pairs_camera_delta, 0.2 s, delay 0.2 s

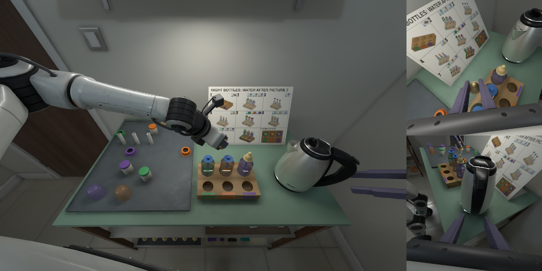R 511 155 454, -60 20 77, 57 -57 59, 55. L 71 25 523, 46 28 84, 66 53 -54, 25. Base. Head 12 44. Camera 556, 0 -72 -69

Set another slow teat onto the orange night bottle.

R: position x=+0 y=+0 z=+0 | L: position x=+27 y=+29 z=-30 rotation rx=+0.0 ry=+2.5 rz=+2.4 grip=-2 | base forward=+0 left=+0 turn_left=+0.0 | head pan=-0.1 tilt=+0.0
